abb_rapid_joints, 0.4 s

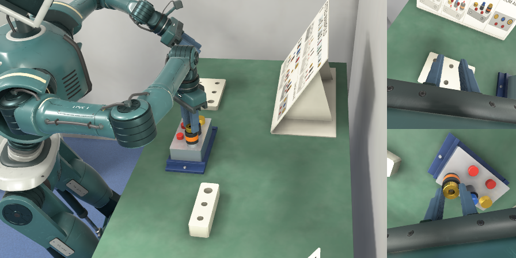R joints 98 31 -93 104 -84 89 -141, 434 -93 986, 1 0 -100, -55 84 0, 27. L joints 75 79 -73 136 -132 64 59, 469 274 1032, 76 -8 -64, -11 -99 0, 28. Torso joints 387. Base. Camera 460 -1263 1799, -1 82 -58, 100 -4 -8
T_ROB_R: MoveAbsJ [97.7,31.4,-93.5,104.0,-83.9,88.8,-140.9], vmax, fine, tool0;
T_ROB_R: g_MoveTo 27.0;
T_ROB_L: MoveAbsJ [75.0,78.7,-73.0,135.5,-131.6,63.5,59.0], vmax, fine, tool0;
T_ROB_L: g_MoveTo 28.0;
Set_torso [386.9];
Set_base [0.0,0.0,0.0];

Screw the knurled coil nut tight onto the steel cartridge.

T_ROB_R: MoveAbsJ [98.1,31.2,-94.1,103.8,-83.3,88.5,-90.1], vmax, fine, tool0;
T_ROB_R: g_MoveTo 15.0;
T_ROB_L: MoveAbsJ [75.0,78.8,-73.0,135.5,-131.6,63.5,58.9], vmax, fine, tool0;
T_ROB_L: g_MoveTo 27.5;
